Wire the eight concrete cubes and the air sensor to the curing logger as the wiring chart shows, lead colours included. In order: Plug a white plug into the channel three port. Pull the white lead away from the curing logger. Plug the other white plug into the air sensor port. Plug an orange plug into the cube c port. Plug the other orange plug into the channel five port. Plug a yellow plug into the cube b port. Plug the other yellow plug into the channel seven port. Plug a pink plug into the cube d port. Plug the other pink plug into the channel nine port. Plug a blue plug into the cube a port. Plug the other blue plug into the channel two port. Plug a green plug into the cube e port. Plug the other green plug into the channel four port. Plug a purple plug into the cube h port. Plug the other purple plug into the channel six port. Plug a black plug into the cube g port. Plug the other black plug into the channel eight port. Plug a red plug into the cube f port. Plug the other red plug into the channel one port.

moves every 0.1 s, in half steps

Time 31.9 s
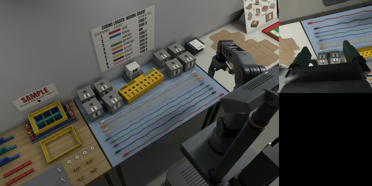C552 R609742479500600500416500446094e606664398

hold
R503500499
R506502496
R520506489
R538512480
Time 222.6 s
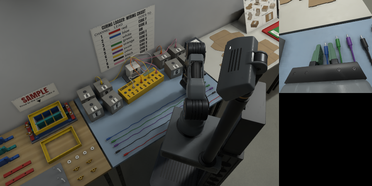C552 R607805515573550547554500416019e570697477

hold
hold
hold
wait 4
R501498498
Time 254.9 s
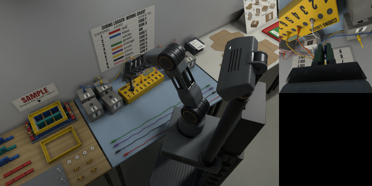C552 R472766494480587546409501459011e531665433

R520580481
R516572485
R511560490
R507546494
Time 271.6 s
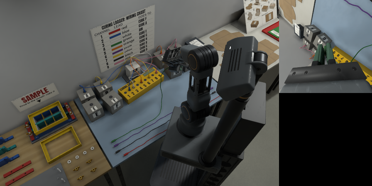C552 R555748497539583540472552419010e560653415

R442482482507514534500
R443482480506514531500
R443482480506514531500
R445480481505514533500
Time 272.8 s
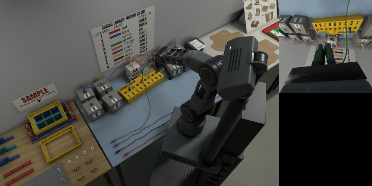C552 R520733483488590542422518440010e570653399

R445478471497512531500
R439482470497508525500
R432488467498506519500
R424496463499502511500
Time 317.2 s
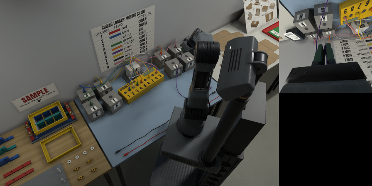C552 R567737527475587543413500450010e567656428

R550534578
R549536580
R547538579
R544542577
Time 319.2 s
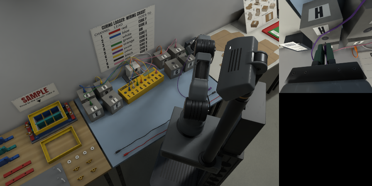C552 R582775562475587543413500450010e578687470

hold
hold
hold
hold
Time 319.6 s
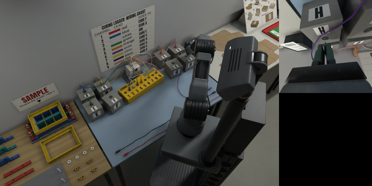C552 R582775562475587543413500450010e578687470

hold
hold
hold
R500498500
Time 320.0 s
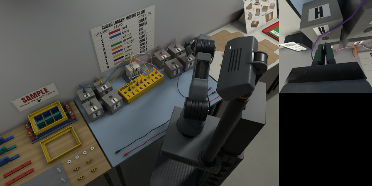C552 R582775562475587543413500450010e578687470

R502496501500498500500
R504486502500492500500
R505478503500486500500
R506468505500480500500
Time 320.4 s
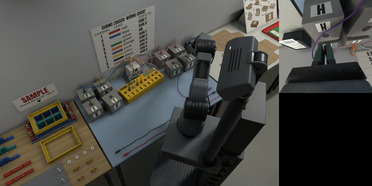C552 R583771563472587541417500444010e579687470

R508464506500474500500
R510464507500470500500
R512470508500470500500
R511478509500470500500
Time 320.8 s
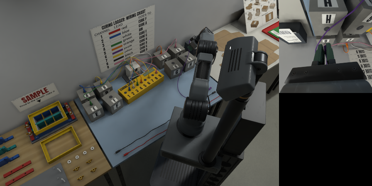C552 R585764564464587535431500428010e581689471

R509484509500470500500
R510490507500470500500
R508494506500470500500
R505502504500470500500
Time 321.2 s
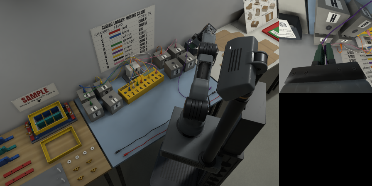C552 R587762566458587526449500414010e584696474

R499508502500470500500
R497514501500472500500
R496516500500476500500
R495520497500484500500
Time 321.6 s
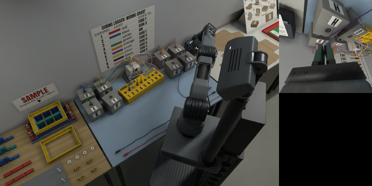C552 R587765566454587517466500406010e585704477

R493522497
R492524494502500501500
R490526493500506500500
R490526493500508500500
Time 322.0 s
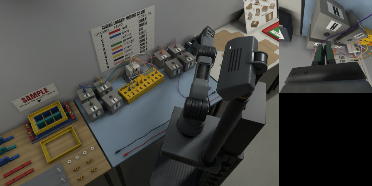C552 R585771565454587518465500406010e585704478

R492524494500506500500
R494518495500506500500
R495514496
hold
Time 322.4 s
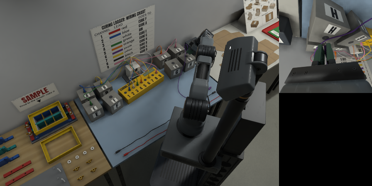C552 R584775564454587520462501408010e584702477

R500504500500502500500
R500502500
hold
hold
hold
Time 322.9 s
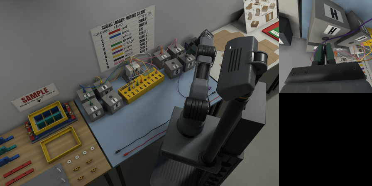C552 R584775564454587520461501408010e584702477

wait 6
R500502500
R499506497
R499510497499500502500
R498512499
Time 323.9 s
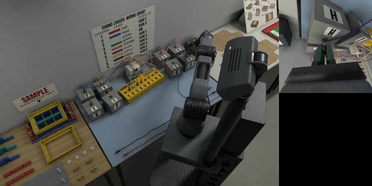C552 R583776563454587520461500408010e584703477

R498512499501500503500
R498512499
R500510500
R500510500
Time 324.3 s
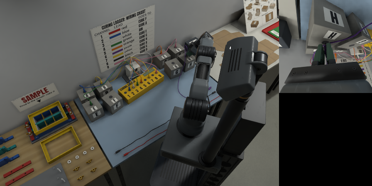C552 R583779563453586520461500408010e585704478

R500508500
hold
R500506500
hold
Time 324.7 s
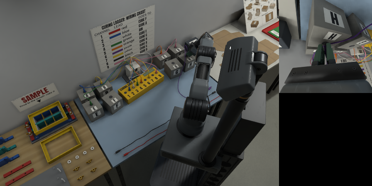C552 R583779563453586520461500408010e585704478

hold
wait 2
R500504500
R500508500
R500512500
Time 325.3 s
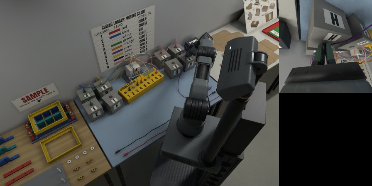C552 R583780563453586520461500408010e585705478

R500514500
R500518500498500499500
R500522500
R500524500
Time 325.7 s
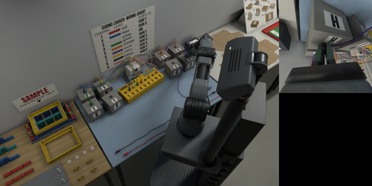C552 R583782563452585520461500408010e585706478

hold
R500518500
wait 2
R498512499
R498508499
R498504499
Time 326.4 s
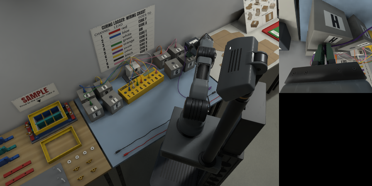C552 R583782563452585520461500408010e585706478

R500500500
R500498500
hold
R498496499
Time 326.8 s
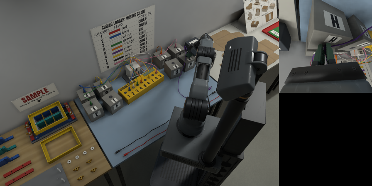C552 R583782563453586520461500408010e585706478

hold
hold
hold
R498498499500500500514
R498500499500500500509
